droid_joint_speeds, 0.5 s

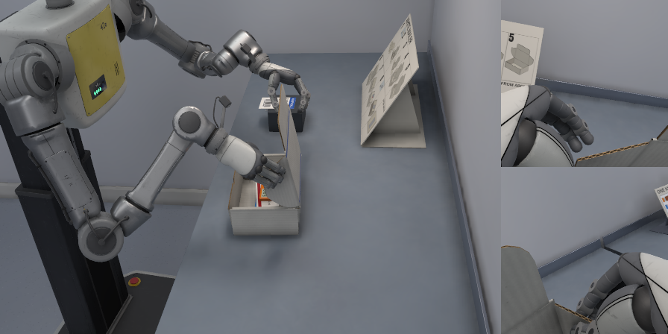R joints 18 16 -34 127 -15 -90 101, 602 -114 200, 51 50 -71, 71 -71 1, 0, tips 18 46 133, 23 59 134, 6 60 133, -12 60 131. L joints 12 44 -27 136 19 -67 94, 566 185 200, 26 -66 -71, -93 -37 0, 40, tips 14 -22 134, 25 -78 135, 7 -79 135, -11 -80 131. Torso joints 832. Base. Camera 916 -1215 988, -27 78 -56, 96 27 -8

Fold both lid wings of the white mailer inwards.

[0.00, 0.00, 0.00, 0.00, 0.00, 0.00, 0.00, 1.00, -0.002, 0.000, 0.000, 0.000, 0.000, 0.000, 0.000, 0.000, 0.000, 0.000, 0.000, 0.000, 0.00, 0.05, 0.01, -0.01, 0.11, 0.08, -0.07, 0.69, 0.002, -0.008, 0.000, 0.000, 0.010, 0.000, 0.000, 0.008, 0.000, 0.000, 0.010, 0.000, 0.000, 0.000, 0.000, 0.000]
